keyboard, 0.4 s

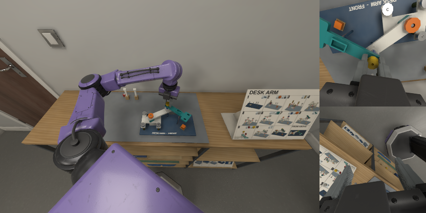R 468 319 21, 0 100 0, -64 0 -77, 94. L 47 463 388, 0 100 0, -93 0 37, 23. Base. Head 34 52. Camera 621, 0 78 62, 100 0 0

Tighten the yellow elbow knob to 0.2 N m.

L> e49 x23
